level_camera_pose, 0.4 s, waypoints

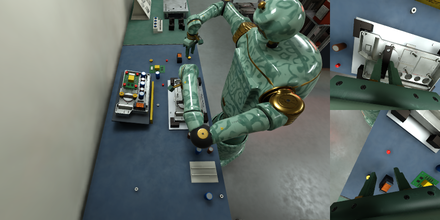R 164 691 919, 0 100 -2, -70 -1 -71, 46. L 101 701 517, 0 100 -1, -5 1 100, 17. Base. Camera 819, -1 84 55, 100 1 0
R541673480500600498430499429046 L525675379500600499495501600017 B500500500

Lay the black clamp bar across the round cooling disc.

R545677503500600499430500428042 L525679383499600500499500600008
